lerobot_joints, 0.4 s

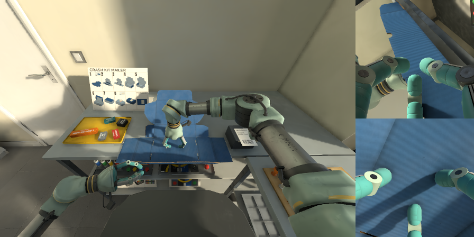R joints 88 8 -104 83 -117 90 49, 501 20 865, 1 0 -100, -100 -2 -1, 52, tips 0 -38 145, 30 17 144, -26 15 144. L joints -19 43 1 125 -86 56 95, 334 165 900, 38 -91 -19, -6 18 -98, 14, tips 0 16 147, 14 -7 147, -12 -7 146. Torso joints 369. Base. Head 0 42. Camera 104 2 1410, 74 0 -67, 0 -100 0
{"right_j1.pos": 88.0, "right_j2.pos": 7.5, "right_j3.pos": -104.3, "right_j4.pos": 83.3, "right_j5.pos": -117.2, "right_j6.pos": 89.6, "right_j7.pos": 48.6, "right_grip.pos": 37, "right_thumb_x.pos": 0.0, "right_thumb_y.pos": -38.3, "right_thumb_z.pos": 145.1, "right_index_x.pos": 29.6, "right_index_y.pos": 17.4, "right_index_z.pos": 144.2, "right_middle_x.pos": -25.9, "right_middle_y.pos": 14.6, "right_middle_z.pos": 144.1, "left_j1.pos": -19.2, "left_j2.pos": 43.4, "left_j3.pos": 0.7, "left_j4.pos": 124.9, "left_j5.pos": -86.0, "left_j6.pos": 56.0, "left_j7.pos": 94.7, "left_grip.pos": 10, "left_thumb_x.pos": 0.0, "left_thumb_y.pos": 15.6, "left_thumb_z.pos": 146.8, "left_index_x.pos": 13.8, "left_index_y.pos": -7.4, "left_index_z.pos": 146.6, "left_middle_x.pos": -11.7, "left_middle_y.pos": -6.5, "left_middle_z.pos": 145.9, "t1.pos": 368.7, "forward.pos": 0.0, "left.pos": 0.0, "turn_left.pos": 0.0, "pan.pos": 0.0, "tilt.pos": 42.0}

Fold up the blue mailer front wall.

{"right_j1.pos": 86.2, "right_j2.pos": 7.4, "right_j3.pos": -104.5, "right_j4.pos": 82.0, "right_j5.pos": -116.2, "right_j6.pos": 89.0, "right_j7.pos": 47.3, "right_grip.pos": 43, "right_thumb_x.pos": 0.0, "right_thumb_y.pos": -38.4, "right_thumb_z.pos": 146.1, "right_index_x.pos": 33.1, "right_index_y.pos": 19.2, "right_index_z.pos": 146.3, "right_middle_x.pos": -32.7, "right_middle_y.pos": 18.7, "right_middle_z.pos": 146.2, "left_j1.pos": 8.0, "left_j2.pos": 51.1, "left_j3.pos": -14.7, "left_j4.pos": 113.7, "left_j5.pos": -91.4, "left_j6.pos": 69.4, "left_j7.pos": 100.5, "left_grip.pos": 11, "left_thumb_x.pos": 0.0, "left_thumb_y.pos": 15.5, "left_thumb_z.pos": 146.8, "left_index_x.pos": 13.6, "left_index_y.pos": -7.3, "left_index_z.pos": 146.6, "left_middle_x.pos": -14.9, "left_middle_y.pos": -9.0, "left_middle_z.pos": 147.1, "t1.pos": 368.0, "forward.pos": -0.1, "left.pos": 0.0, "turn_left.pos": 0.0, "pan.pos": 0.0, "tilt.pos": 42.0}
